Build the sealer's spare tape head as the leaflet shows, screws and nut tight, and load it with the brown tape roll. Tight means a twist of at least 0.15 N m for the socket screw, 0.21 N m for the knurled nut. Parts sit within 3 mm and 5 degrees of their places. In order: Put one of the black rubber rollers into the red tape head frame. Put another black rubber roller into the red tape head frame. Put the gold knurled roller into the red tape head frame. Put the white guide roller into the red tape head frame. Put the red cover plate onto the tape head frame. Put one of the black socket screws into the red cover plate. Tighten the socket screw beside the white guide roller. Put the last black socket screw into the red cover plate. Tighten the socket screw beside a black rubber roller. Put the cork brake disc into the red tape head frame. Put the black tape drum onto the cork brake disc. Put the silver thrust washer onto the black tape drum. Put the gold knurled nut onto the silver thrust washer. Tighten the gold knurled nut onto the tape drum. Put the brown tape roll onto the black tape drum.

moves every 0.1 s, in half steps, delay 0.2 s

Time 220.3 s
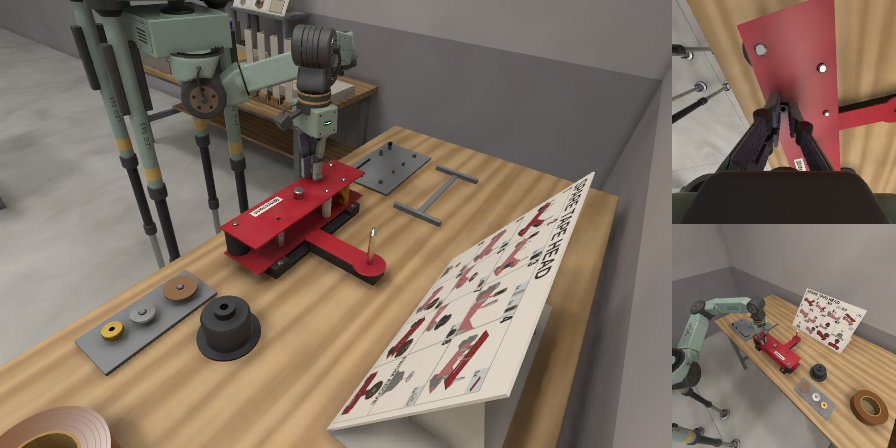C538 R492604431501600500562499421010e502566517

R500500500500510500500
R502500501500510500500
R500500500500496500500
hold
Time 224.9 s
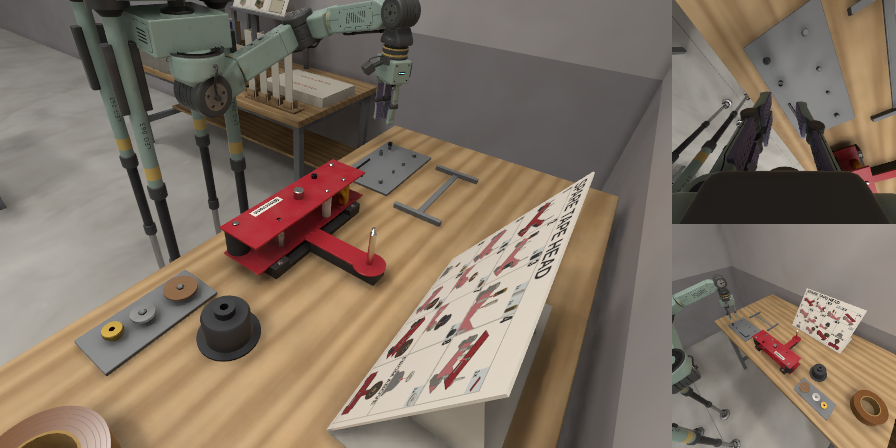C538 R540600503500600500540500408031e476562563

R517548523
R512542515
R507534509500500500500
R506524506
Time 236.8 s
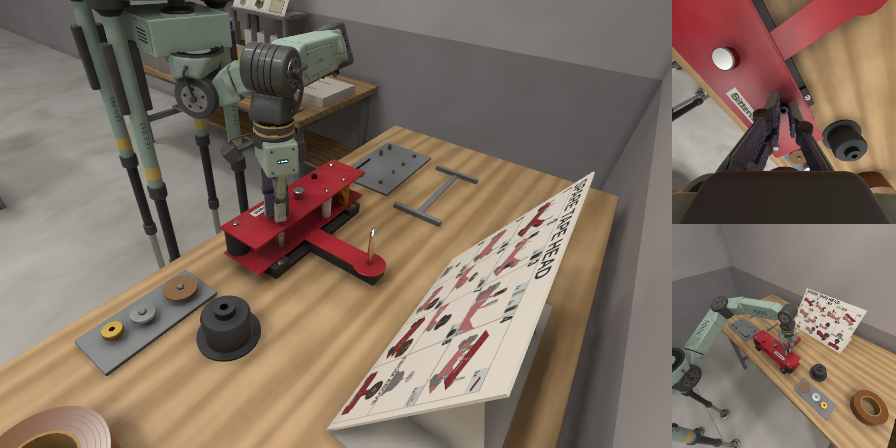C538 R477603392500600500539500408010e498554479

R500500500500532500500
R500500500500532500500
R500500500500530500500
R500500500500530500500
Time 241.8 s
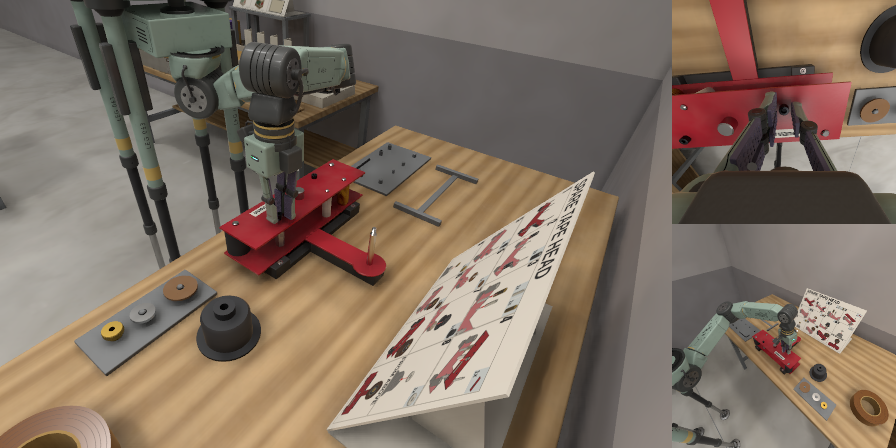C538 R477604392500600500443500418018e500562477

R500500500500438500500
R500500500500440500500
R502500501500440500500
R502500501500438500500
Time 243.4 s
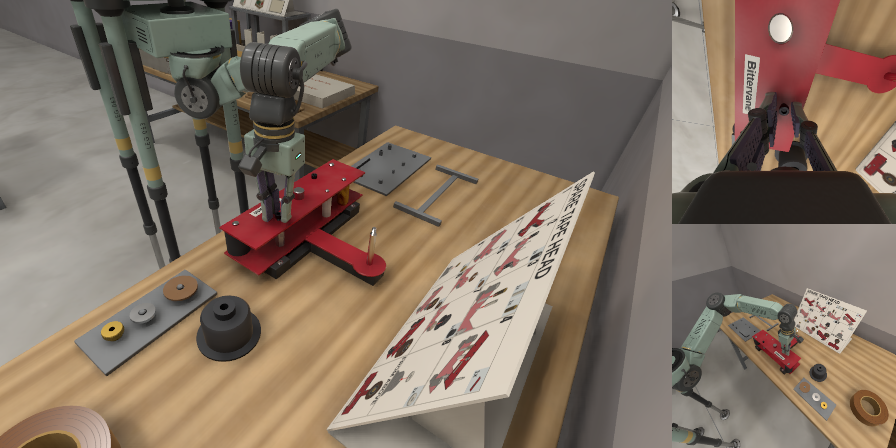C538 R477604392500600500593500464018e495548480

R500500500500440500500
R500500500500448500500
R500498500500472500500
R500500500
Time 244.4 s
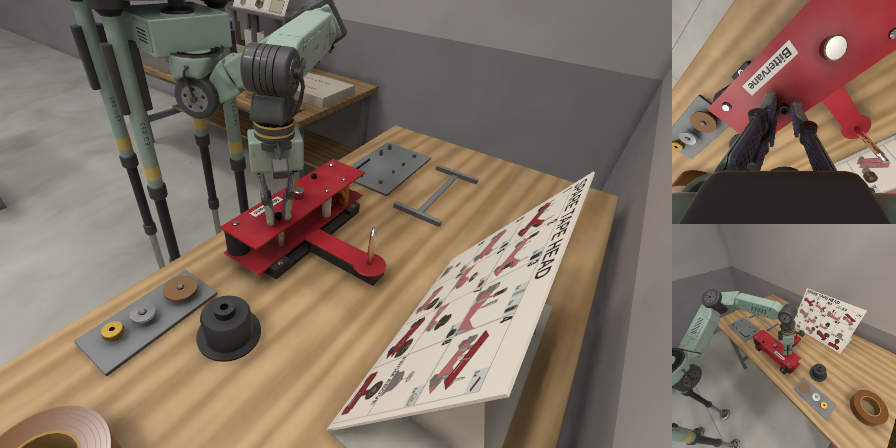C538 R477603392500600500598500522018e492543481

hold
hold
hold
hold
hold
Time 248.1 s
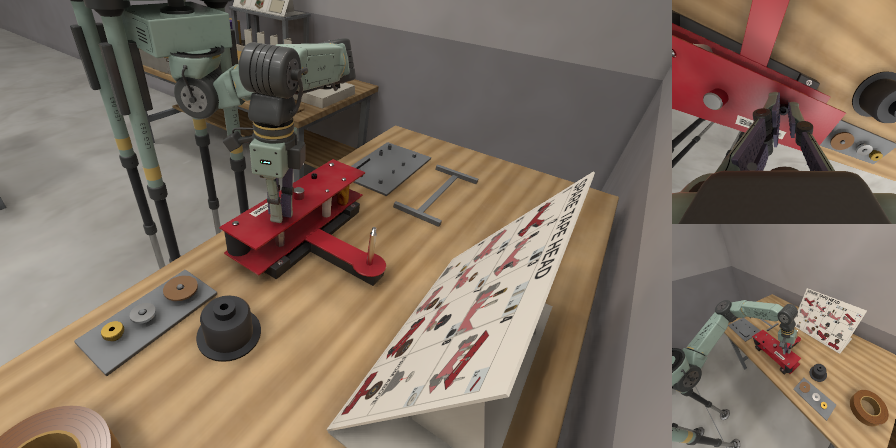C538 R477604392500600500464500407010e500563477

R500500500502578501500
R500500500500580500500
R500500500500578500500
R500500500500566500500
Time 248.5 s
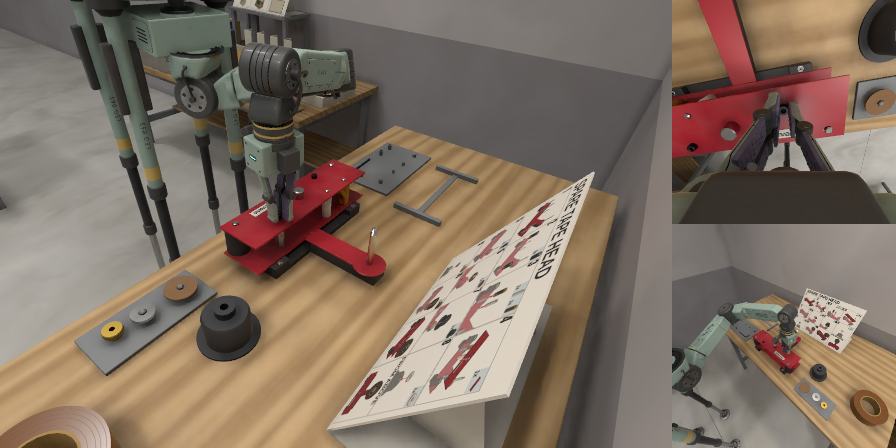C538 R477604392500600500418500443010e501567476

R500498500500536500500
hold
hold
R500500500500500500514
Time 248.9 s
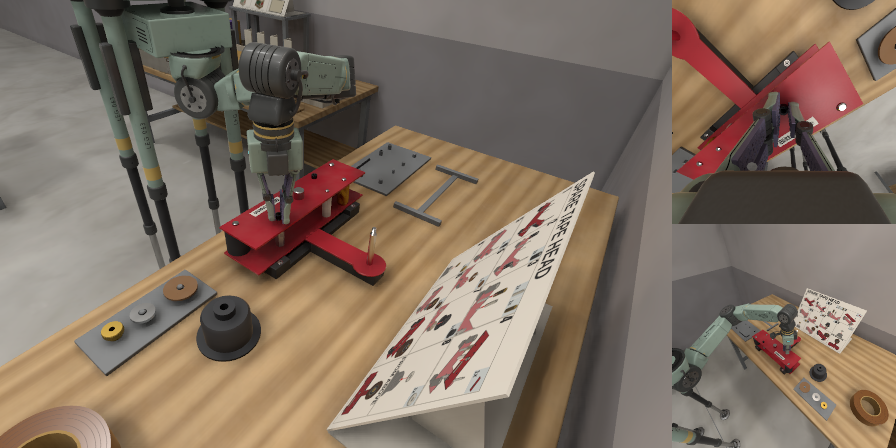C538 R477604392500600500402500478010e501569475

R500500500500500500508
hold
hold
hold
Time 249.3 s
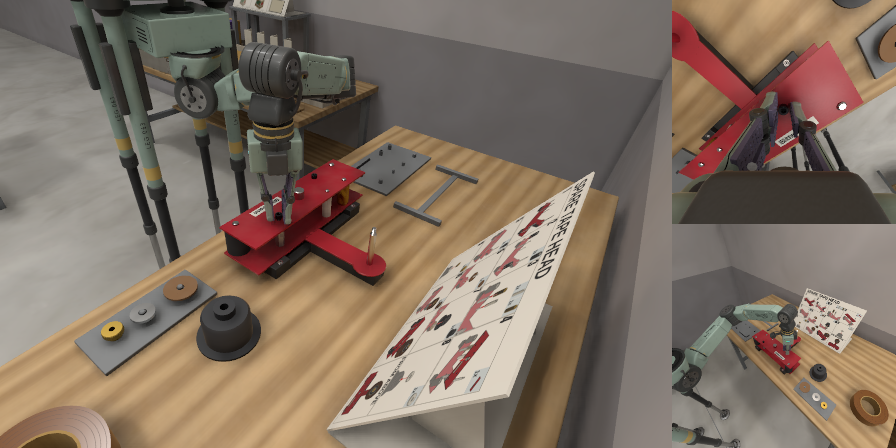C538 R477604392500600500402500478018e501569475

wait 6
R500500500500490500500
R500500500500466500500
R500500500500446500500
R502500501500440500500
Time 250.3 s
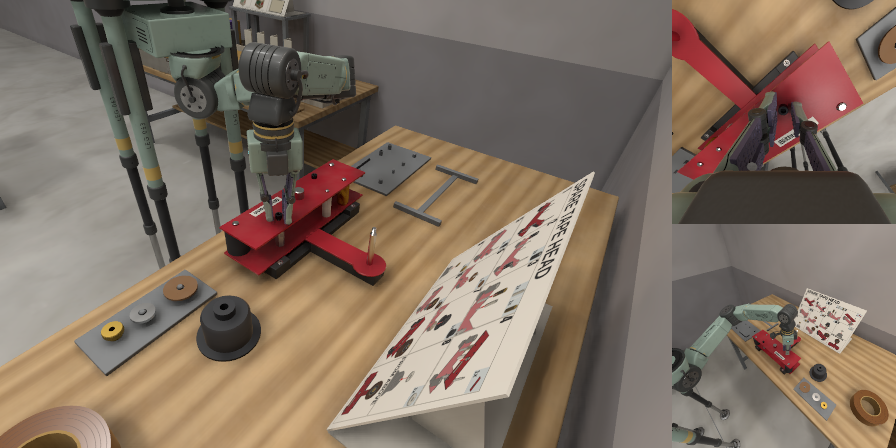C538 R477604392500600500404500472018e501568475

R502500501500440500500
R500500500500440500500
R500500500500440500500
R500500500500438500500
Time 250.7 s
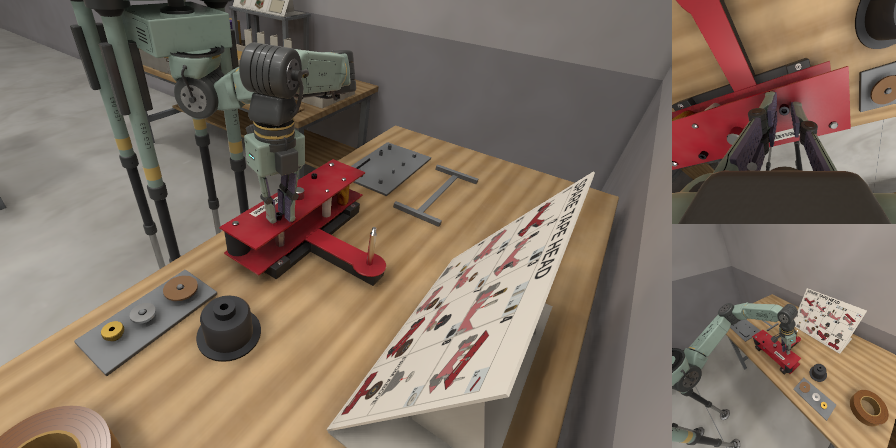C538 R477604392500600500422500437018e501566476

R500500500500440500500
R500498500500438500500
R500498500500438500500
R500500500500440500500
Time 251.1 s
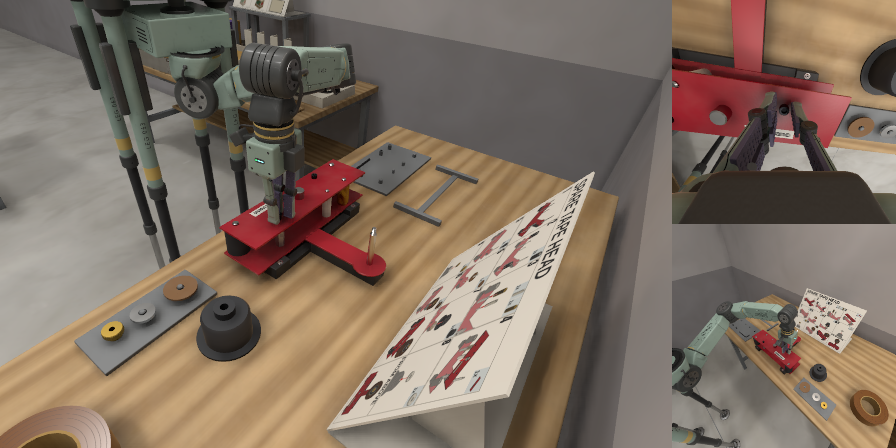C538 R477604392500600500458500409018e500563477

R500500500500440500500
R500500500500440500500
R503500499500440500500
R502500501500440500500
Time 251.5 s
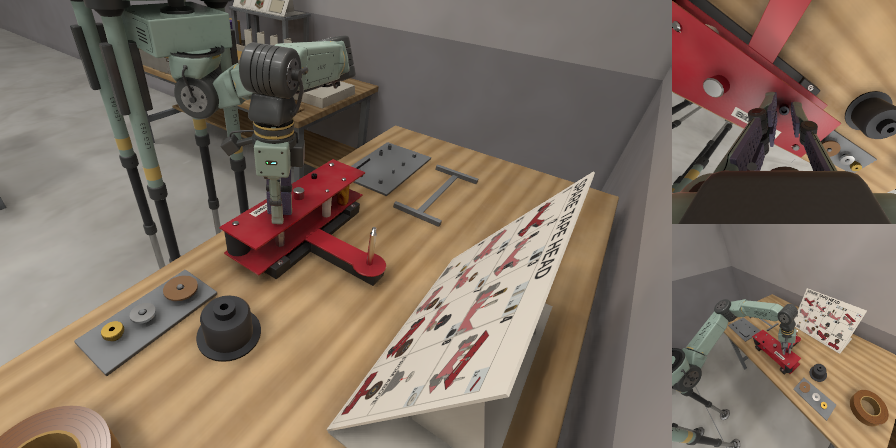C538 R477604392500600501510501400018e499559478

R500500500500438500500
R498500499500438500500
R500500500500438500500
R500500500498438499500
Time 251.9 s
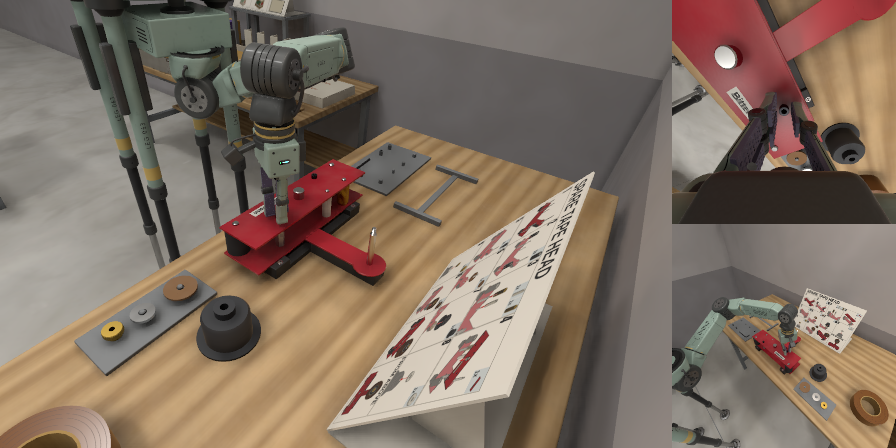C538 R477604392500600501548501412018e498556479

R500500500498440499500
R500498500500440500500
R500500500500440500500
R500500500500440500500
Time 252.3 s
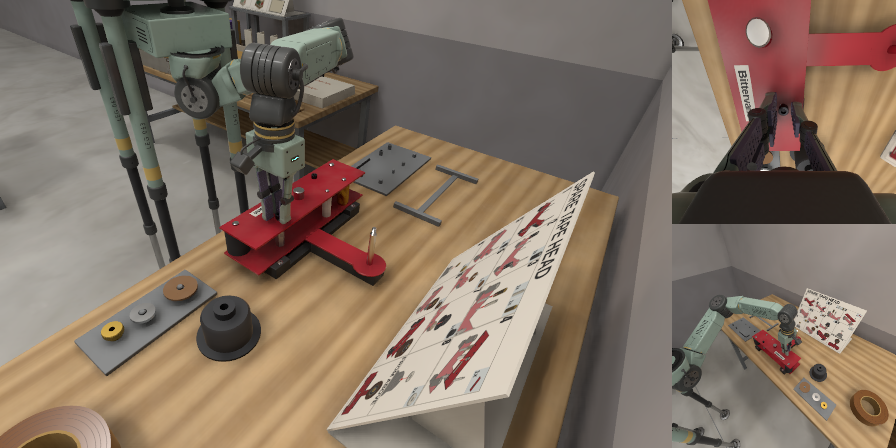C538 R477604392500600500586500448018e496551480

R500500500500440500500
R500500500500438500500
R499500502500440500500
R499500502500448500500
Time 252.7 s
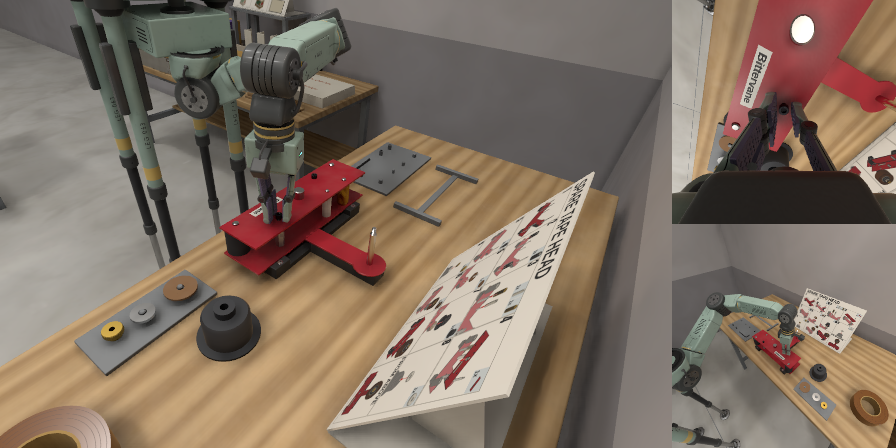C538 R477604392500600500600500492018e494547481

R500498500500472500500
hold
hold
R500500500500500500500
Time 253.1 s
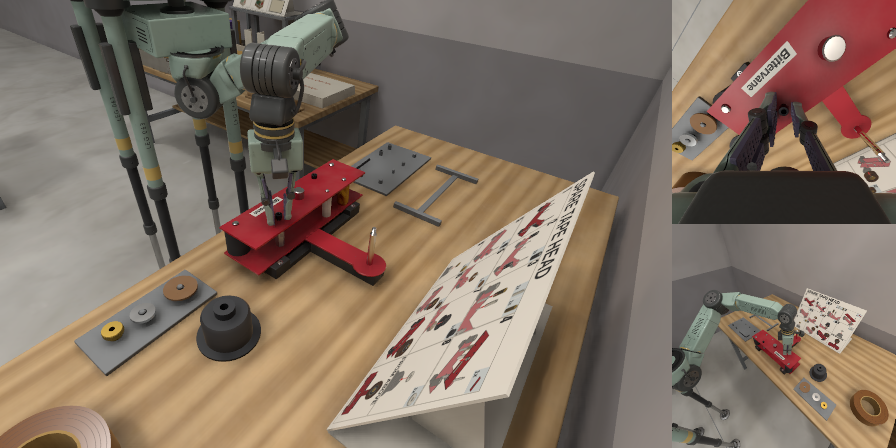C538 R477604392500600500598500521018e493545481

hold
hold
hold
R500500500500500500482
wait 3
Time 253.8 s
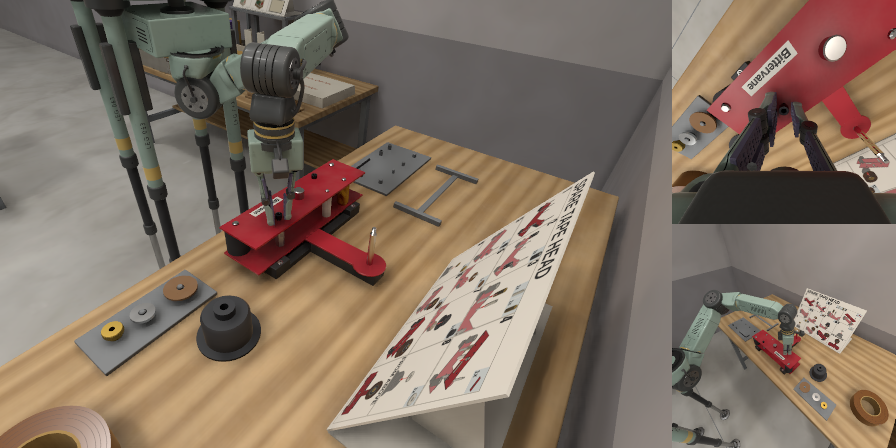C538 R477604392500600500598500522014e493545481

hold
hold
hold
hold
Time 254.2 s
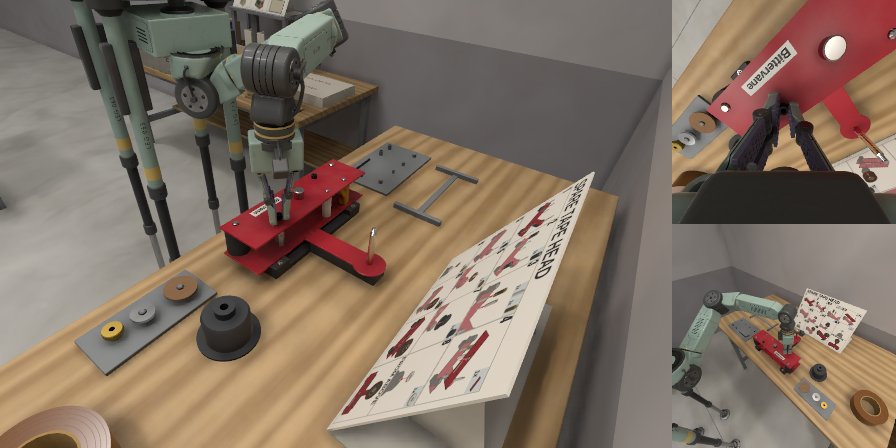C538 R477604392500600500598500522010e493545481

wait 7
R500500500
hold
hold
hold
hold
R500500500500512500500
R501500498500544500500
R501500498500568500500
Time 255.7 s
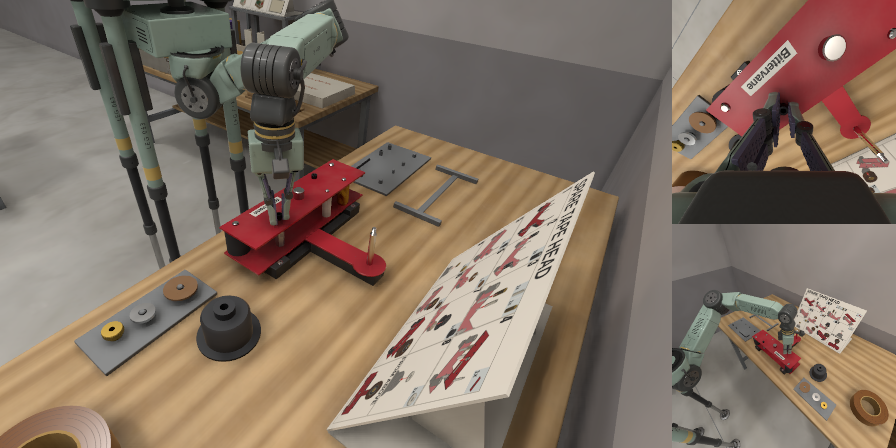C538 R477604392500600500598500521010e493545481

R501500498500576500500
R500500500500578500500
R500500500499578502500
R500500500499578502500
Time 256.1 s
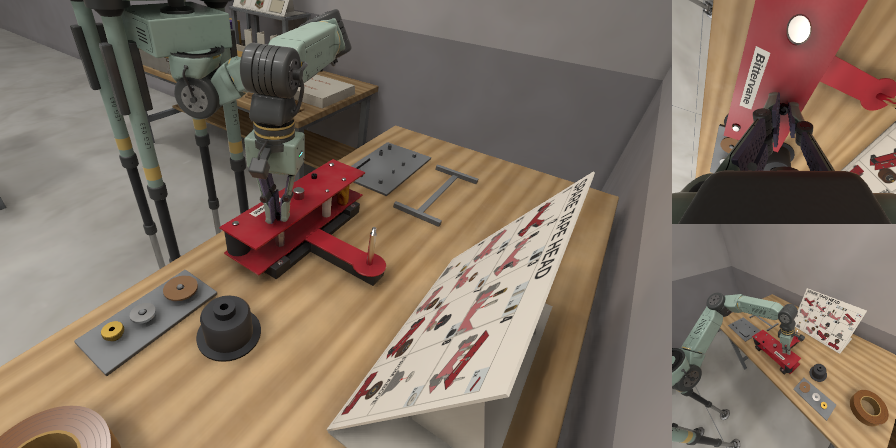C538 R477604392500600501596500471010e495549480

R500500500500578500500
R500500500500578500500
R500500500500580500500
R500500500500578500500
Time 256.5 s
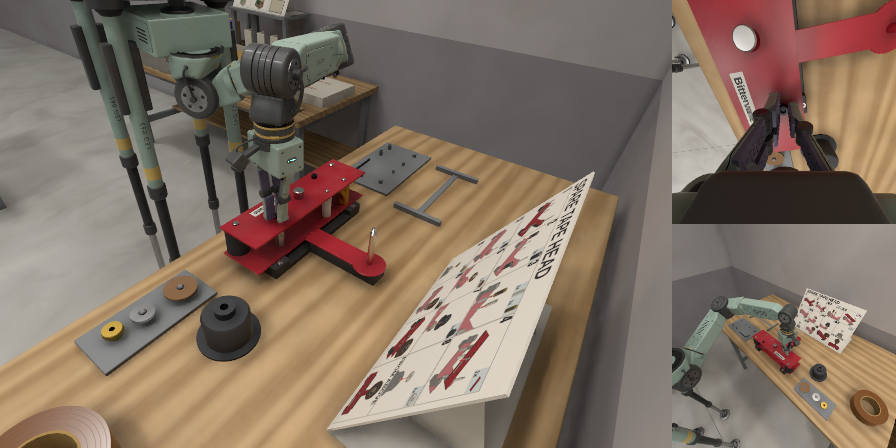C538 R477604392500600500557500417010e498556479

R500500500500578500500
R499500502500580500500
R499500502500580500500
R499500502500580500500
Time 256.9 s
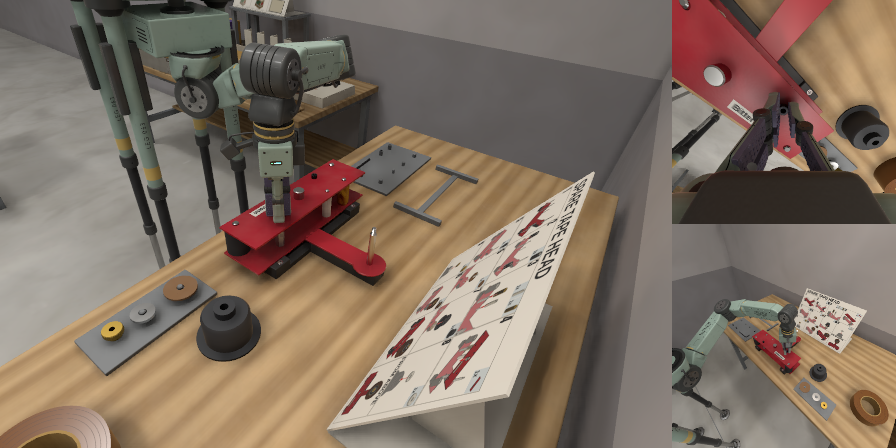C538 R477604392500600500501500400010e500561478

R500500500500578500500
R500500500500578500500
R500500500500578500500
R500500500500580500500
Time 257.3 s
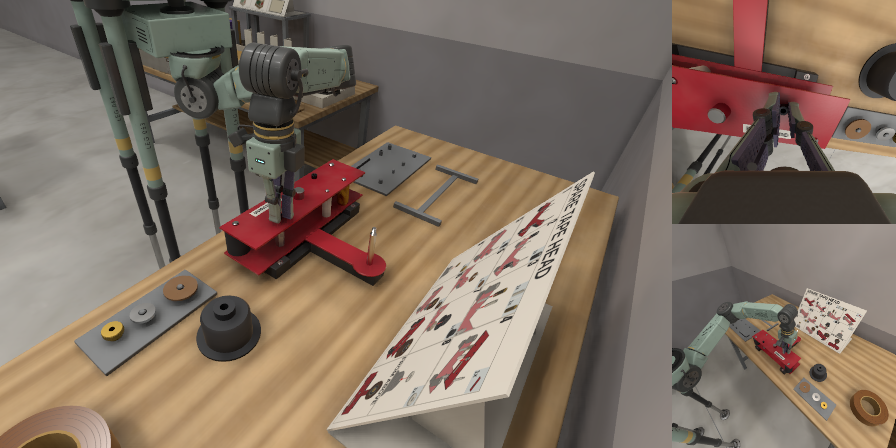C538 R477604392500600500444500417010e501565476

R500500500500578500500
R500500500500578500500
R500500500500566500500
R500500500500536500500
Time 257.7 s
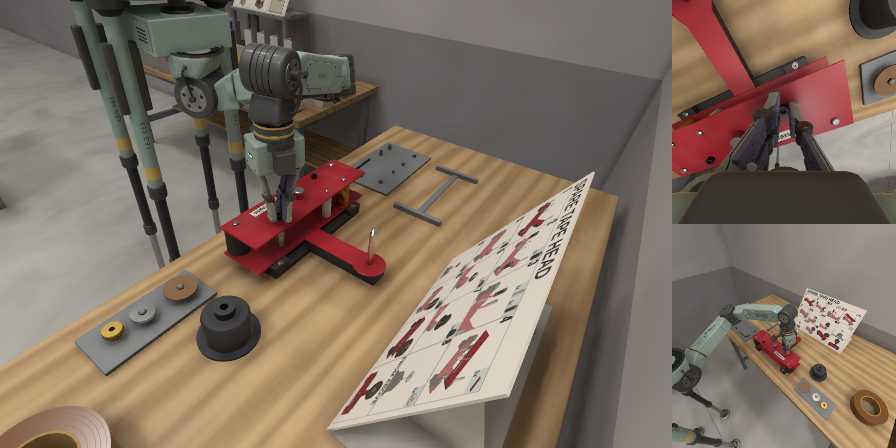C538 R477604392500600500410500456010e501568475

hold
hold
R500500500500500500515
R500500500500500500508
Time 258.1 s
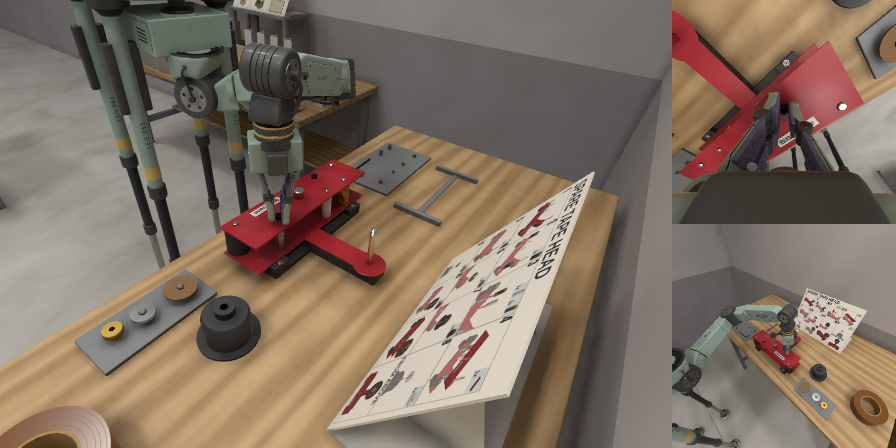C538 R477604392500600500402500479010e501570475

hold
hold
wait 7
R500500500500490500500
R500500500500466500500
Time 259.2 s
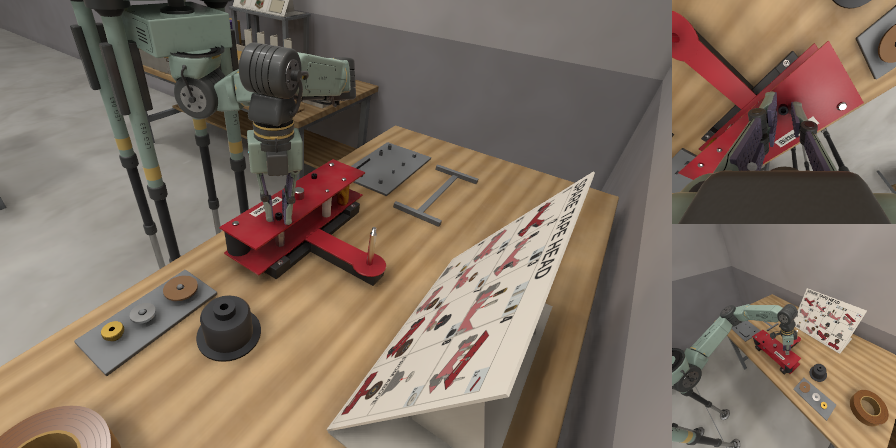C538 R477604392500600500402500478018e501570475

R500500500500448500500
R502500501500440500500
R502500501500440500500
R500500500500438500500
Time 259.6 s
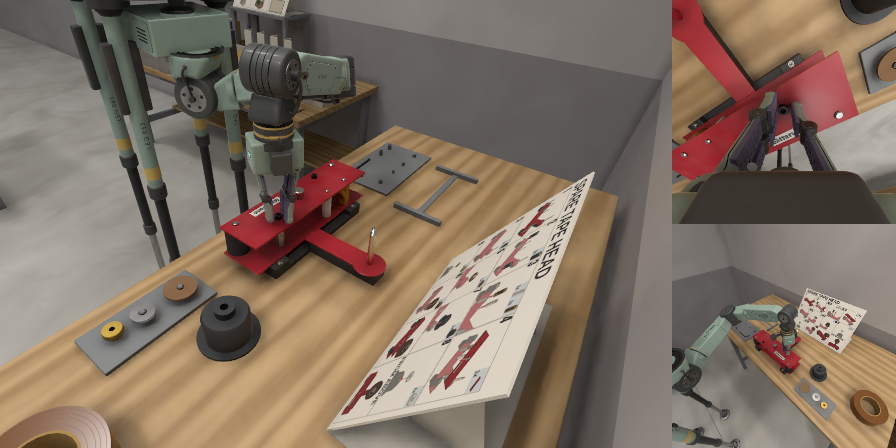C538 R477604392500600500412500453018e501568475

R500500500500438500500
R500500500500438500500
R500500500500440500500
R500500500500440500500
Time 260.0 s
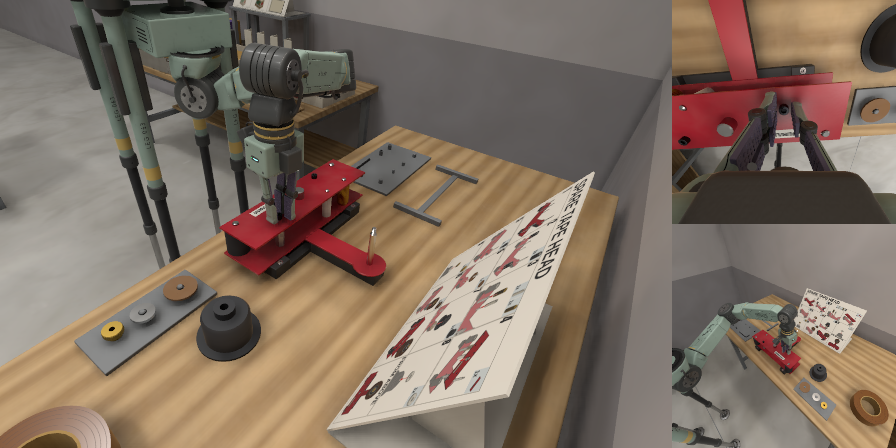C538 R477604392500600500444500417018e501565476

R500500500500438500500
R500498500500440500500
R502500501500438500500
R502500501500440500500
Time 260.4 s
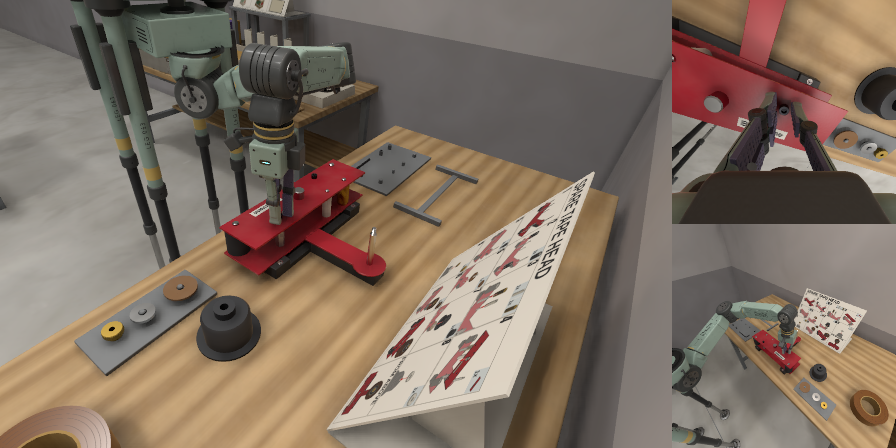C538 R477604392500600500486500401018e500562477

R500500500500438500500
R500500500500438500500
R500500500500438500500
R500498500500438500500
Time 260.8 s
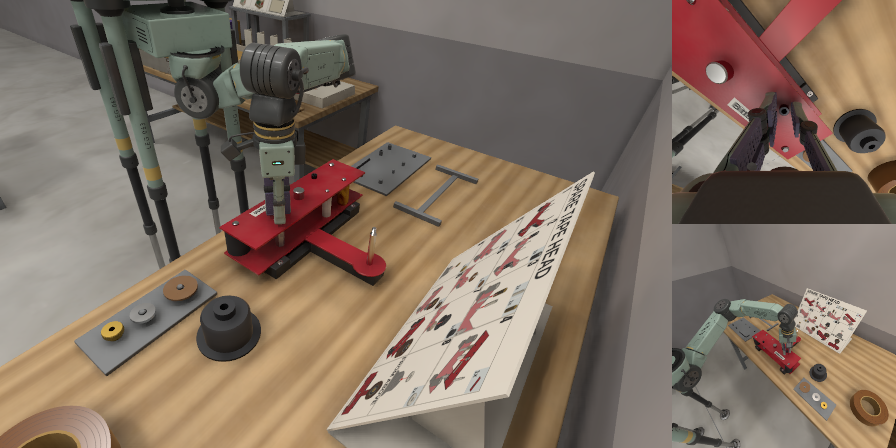C538 R477604392500600500532500405018e499558478

R500500500500440500500
R501500498500440500500
R499500497500440500500
R498500499500440500500
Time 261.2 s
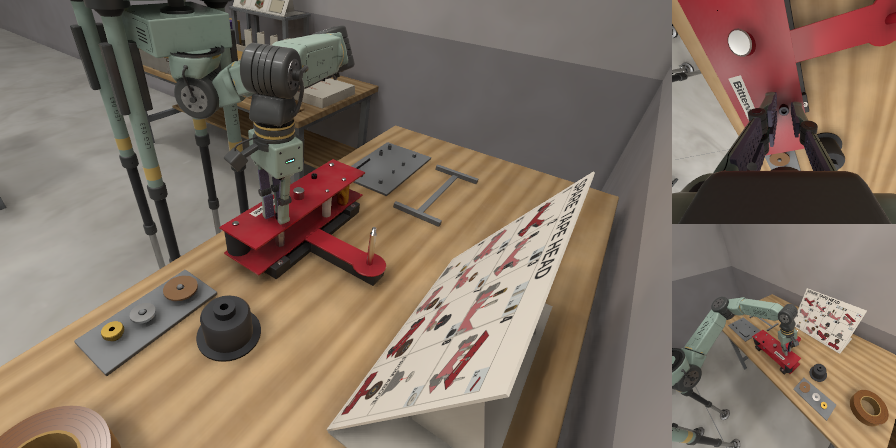C538 R478604392500600501571500430018e498554479

R499500502500438500500
R500500500498440499500
R500500500500440500500
R500500500500438500500
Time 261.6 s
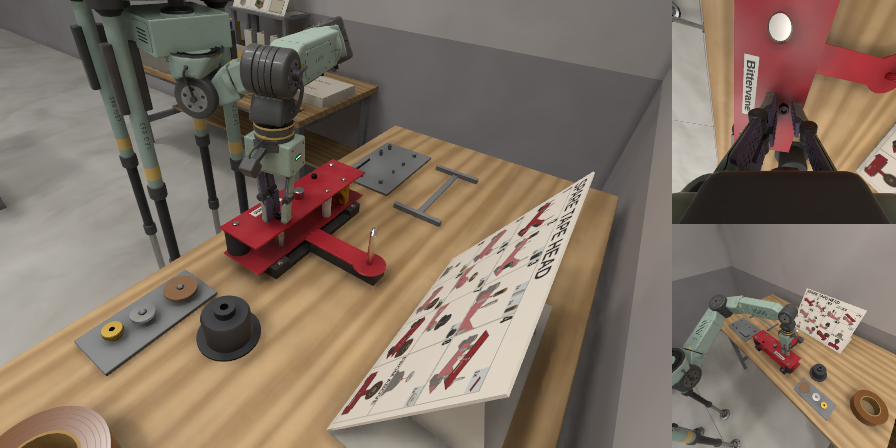C538 R477604392500600500595500469018e496550480

R500498500500438500500
R501500503500448500500
R499500502500472500500
hold
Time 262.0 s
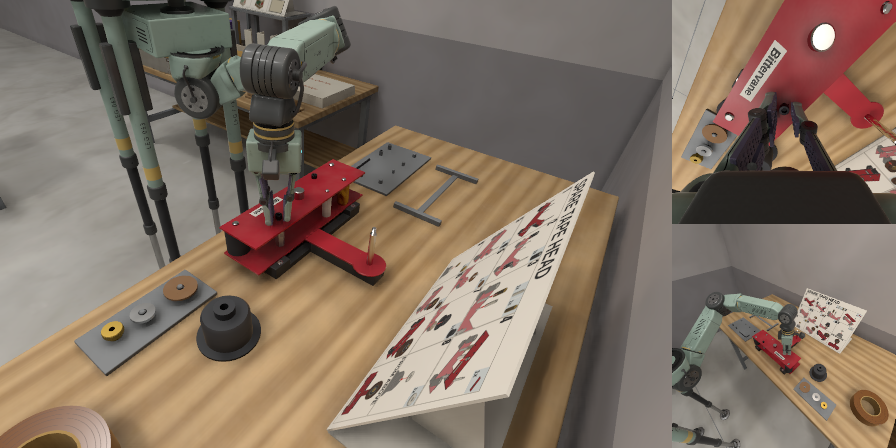C538 R477604392500600500599500514018e494546481

hold
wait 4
R501500498500500500482
hold
hold
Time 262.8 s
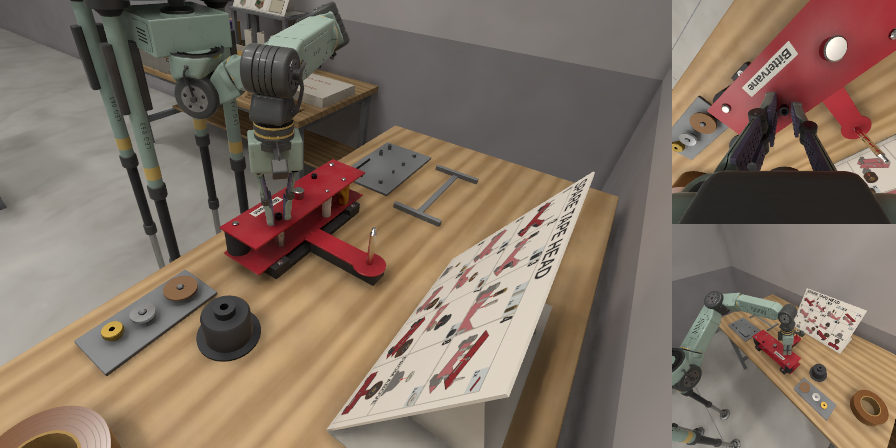C538 R477604392500600500598500522018e494546481

hold
hold
hold
hold
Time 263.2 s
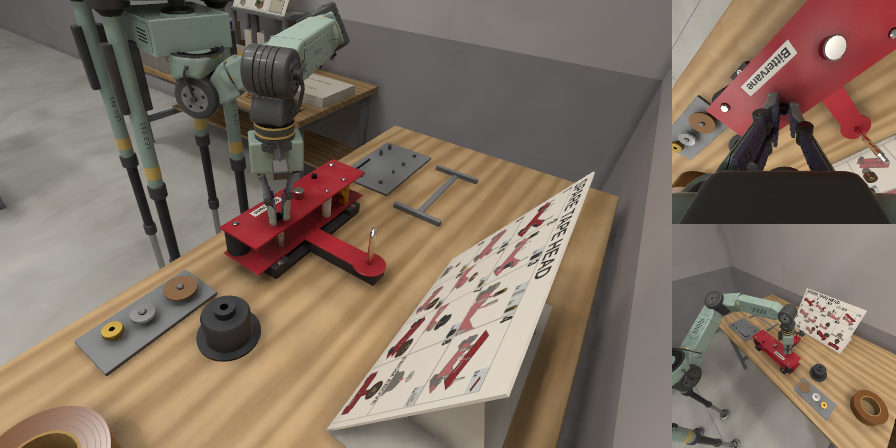C538 R477604392500600500598500522011e494546481

R500500500
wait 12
R500500500500512500500
R500500500500544500500
R500500500500568500500
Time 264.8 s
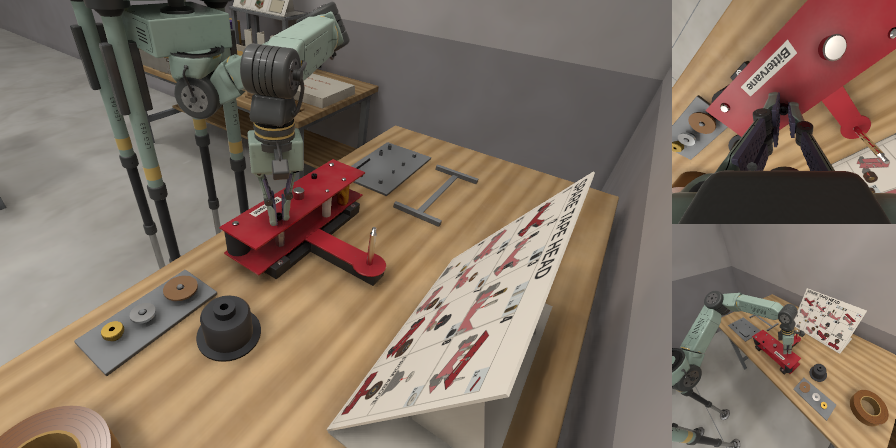C538 R477604392500600500598500522010e494546481

R500500500500576500500
R498500499500580500500
R498500499499578502500
R500500500499580502500
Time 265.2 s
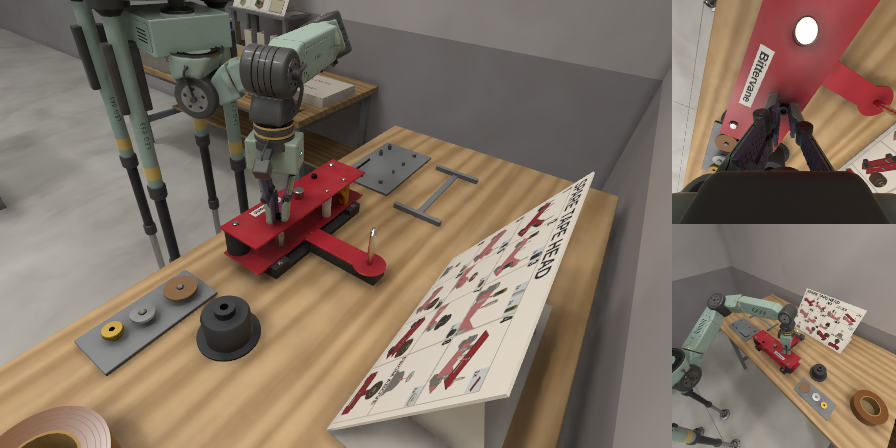C538 R477604392500600500596500471010e496551480

R500500500500580500500
R500500500500578500500
R498500499500580500500
R500500500500580500500
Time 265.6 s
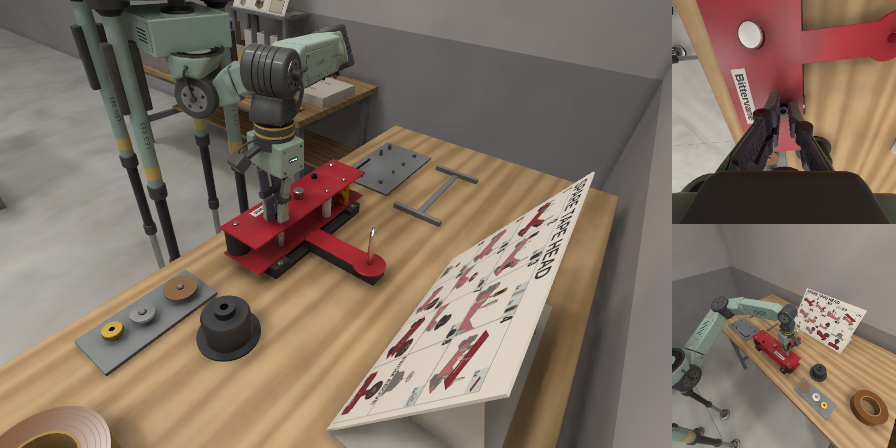C538 R477604392500600500568500427010e498556479

R500500500500578500500
R499500502500578500500
R499500502500580500500
R499500502500578500500
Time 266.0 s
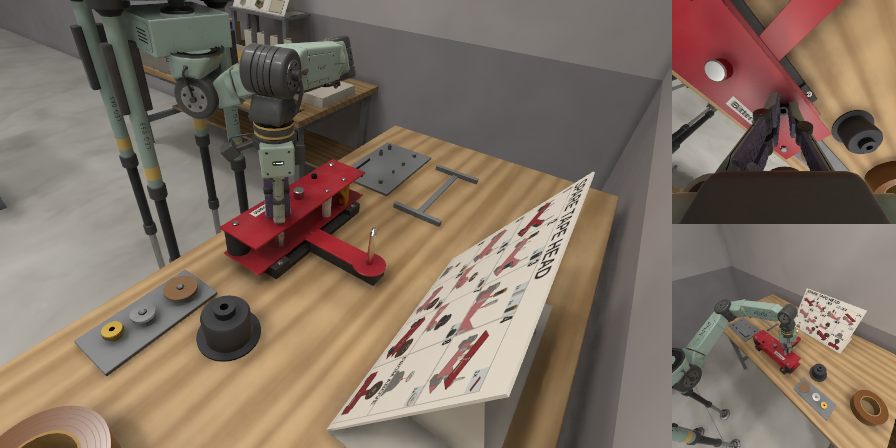C538 R477604392500600500507500400010e500562477

R500500500500578500500
R500500500500578500500
R500500500500580500500
R500500500500578500500
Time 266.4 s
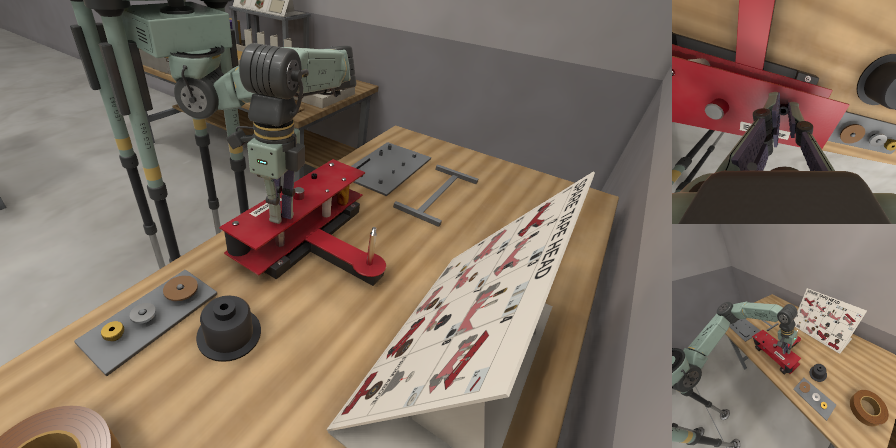C538 R477604392500600500450500413010e501566476

R500500500500580500500
R500500500500580500500
R500500500500566500500
R500500500500536500500
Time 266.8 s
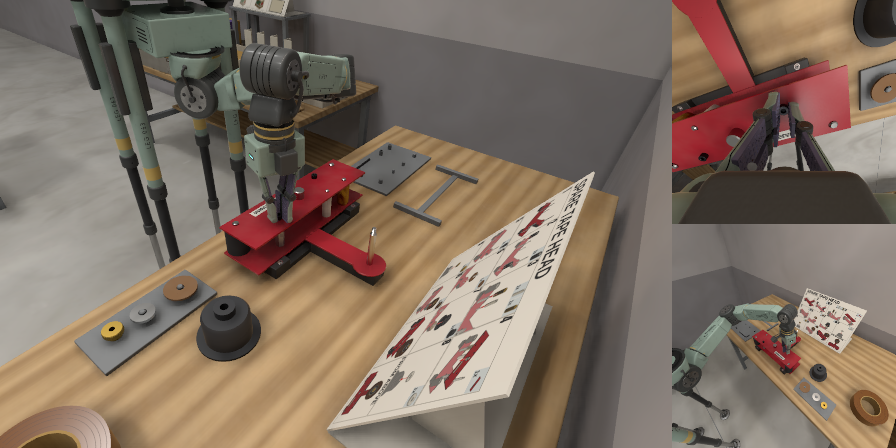C538 R477604392500600500410500456010e501570475

R500500500500510500500
hold
hold
R500500500500500500514
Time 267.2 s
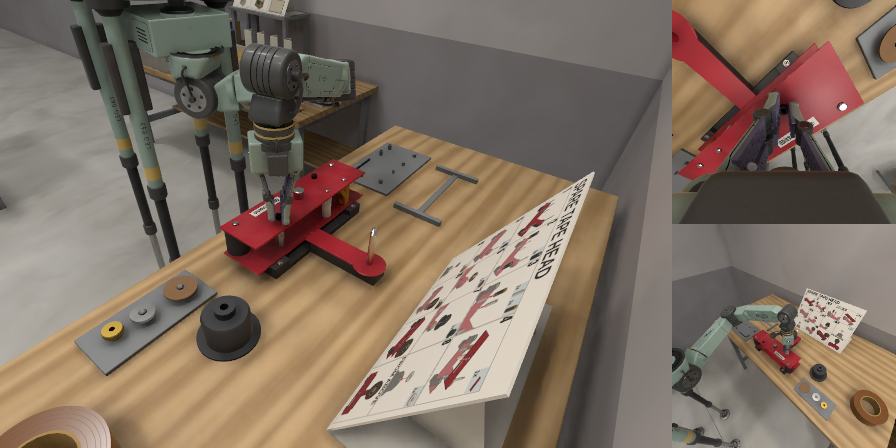C538 R477604392500600500402500479010e502571475

R500500500500500500508
hold
hold
hold
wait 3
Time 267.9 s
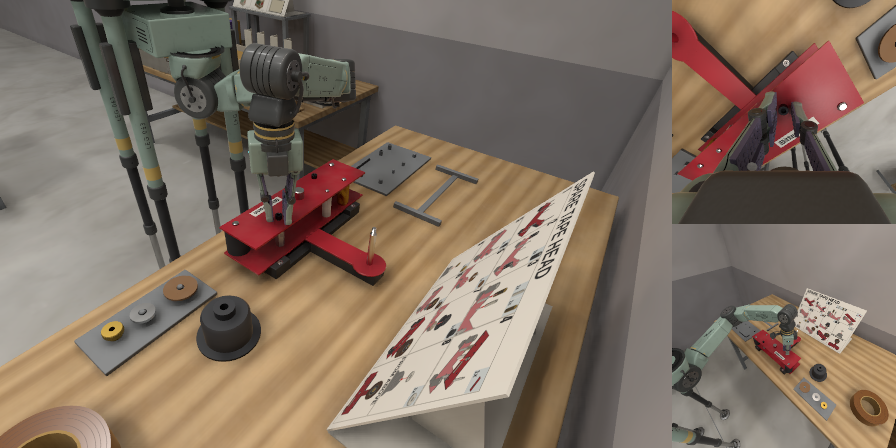C538 R477604392500600500402500479018e502571475

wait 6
R500500500500490500500
R500500500500466500500
R500500500500446500500
R500500500500440500500
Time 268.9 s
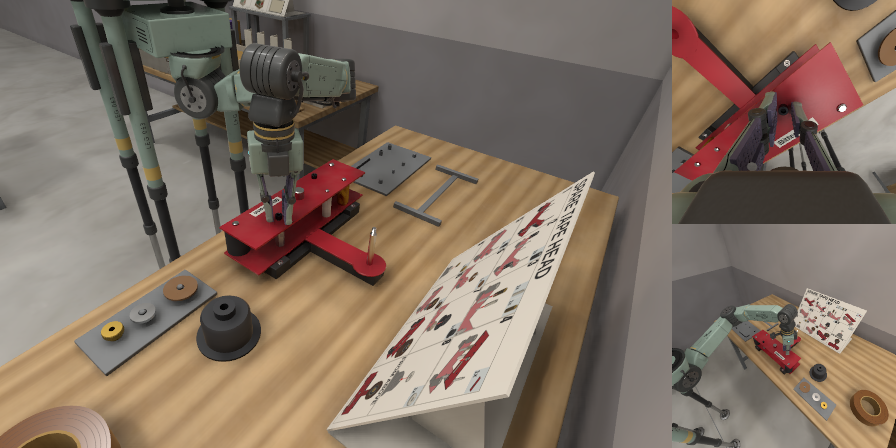C538 R477604392500600500406500467018e501570475

R502500501500440500500
R502500501500440500500
R500500500500440500500
R500500500500438500500
